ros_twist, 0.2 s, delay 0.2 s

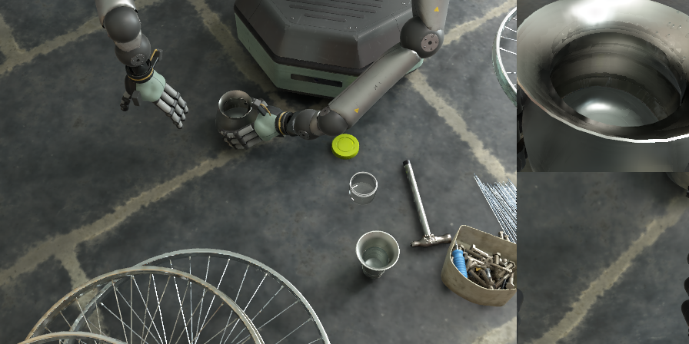R 520 -354 225, 0 0 -100, 0 100 0, 126, tips 0 -75 145, 23 74 147, 0 74 147, -23 74 147. L 397 -187 56, -17 -88 -45, -98 18 3, 111, tips 0 68 144, 23 -55 147, 0 -61 147, -23 -58 147. Camera 1377 206 1587, -47 -17 -86, -25 97 -6

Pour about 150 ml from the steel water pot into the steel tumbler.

right_twist: {linear: {x: 0.000, y: 0.000, z: 0.000}, angular: {x: 0.00, y: 0.00, z: 0.00}}
right_gripper: {position: 0.126}
right_thumb: {thumb_x: 0.000, thumb_y: 0.000, thumb_z: 0.000}
right_index: {index_x: 0.000, index_y: 0.000, index_z: 0.000}
right_middle: {middle_x: 0.000, middle_y: 0.000, middle_z: 0.000}
right_ring: {ring_x: 0.000, ring_y: 0.000, ring_z: 0.000}
left_twist: {linear: {x: -0.001, y: 0.001, z: -0.002}, angular: {x: 0.00, y: 0.00, z: 0.00}}
left_gripper: {position: 0.096}
left_thumb: {thumb_x: 0.000, thumb_y: 0.000, thumb_z: 0.000}
left_index: {index_x: 0.000, index_y: 0.000, index_z: 0.000}
left_middle: {middle_x: 0.000, middle_y: 0.000, middle_z: 0.000}
left_ring: {ring_x: 0.000, ring_y: 0.000, ring_z: 0.000}
